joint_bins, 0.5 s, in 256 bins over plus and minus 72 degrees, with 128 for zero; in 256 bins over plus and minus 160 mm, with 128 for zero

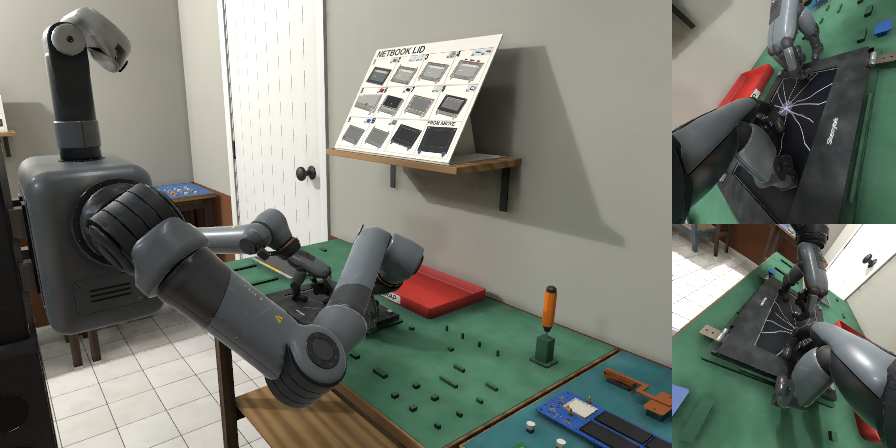R joints 30 38 -27 101 78 -80 -39, 536 -104 6, -9 4 -100, 15 99 3, 14, tips 18 25 107, 26 67 109, 6 44 71, -13 41 63. L joints 27 46 -46 120 37 -62 23, 524 62 6, 3 -2 -100, -76 65 -4, 21, tips 17 -20 106, 26 -72 109, 6 -44 75, -13 -41 66. Torso joints 590. Base. Camera -62 -906 502, 54 80 -25, 83 -56 -2

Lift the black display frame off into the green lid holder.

128 128 128 128 128 128 128 0 128 132 127 127 122 126 128 128 126 128 129 126 128 128 128 128 128 128 128 60 128 128 128 128 128 128 128 128 128 128 128 128 128 128 128 128
